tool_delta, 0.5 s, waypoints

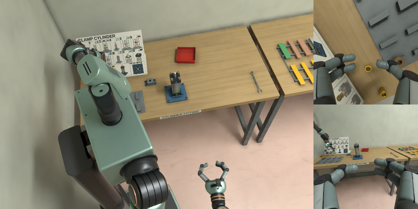R 143 1235 470, -5 3 100, 100 0 5, 34, tips 0 -26 129, 12 25 131, -12 25 131. L -418 1404 1085, 12 99 -9, -39 -3 -92, 42, tips 0 31 129, 12 -29 131, -12 -29 131. Base. Camera 2317, -7 84 54, 100 9 0

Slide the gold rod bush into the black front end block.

R500500500500500500501t500500500i500500500m500500500 L365564497503484497500t500500500i500500500m500500500
